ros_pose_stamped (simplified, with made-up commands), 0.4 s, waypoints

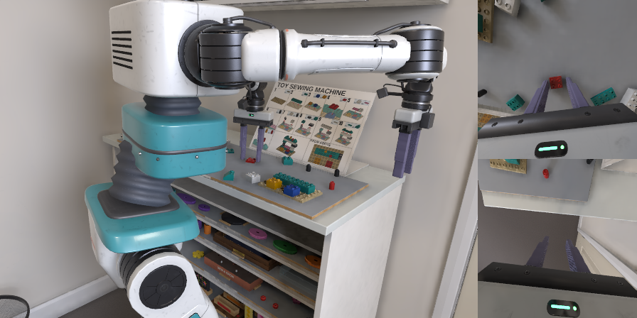R 586 -239 103, 0 0 -100, 97 24 0, 44. L 409 220 26, -1 0 -100, -63 78 1, 46. Base. Camera -243 -771 395, 50 81 -30, 86 -51 5
right_pose: {position: {x: 0.5864, y: -0.2395, z: 0.1028}, orientation: {x: 0.616, y: 0.788, z: 0.001, w: 0.001}}
right_gripper: {position: 0.0445}
left_pose: {position: {x: 0.4089, y: 0.2204, z: 0.0265}, orientation: {x: 0.333, y: -0.943, z: -0.001, w: 0.004}}
left_gripper: {position: 0.0455}
base: {forward: 0.0000, left: 0.0000, turn_left: 0.000}

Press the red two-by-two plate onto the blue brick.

right_pose: {position: {x: 0.5862, y: -0.2392, z: 0.1030}, orientation: {x: 0.616, y: 0.788, z: 0.001, w: 0.002}}
left_pose: {position: {x: 0.4097, y: 0.2201, z: 0.0226}, orientation: {x: 0.335, y: -0.942, z: 0.000, w: 0.000}}
